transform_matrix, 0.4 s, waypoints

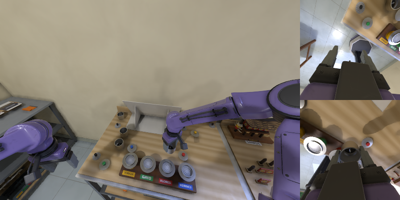R 441 -188 159, 0 -1 -100, 39 -92 1, 59. L 388 300 246, 0 0 -100, 0 -100 0, 74. Base. Camera 137 -15 716, 80 -14 -58, -18 -98 0
right matrix: 0.920 0.393 0.001 0.441 0.392 -0.920 -0.014 -0.188 -0.004 0.013 -1.000 0.159; gripper: 0.059
left matrix: 1.000 -0.003 0.003 0.388 -0.003 -1.000 0.002 0.300 0.003 -0.002 -1.000 0.246; gripper: 0.074
base: 0.000 0.000 0.000

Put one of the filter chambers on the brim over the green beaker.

right matrix: 0.919 0.393 -0.002 0.407 0.393 -0.919 -0.007 -0.076 -0.004 0.005 -1.000 0.163; gripper: 0.046
left matrix: 1.000 -0.003 0.003 0.388 -0.003 -1.000 0.001 0.300 0.003 -0.001 -1.000 0.246
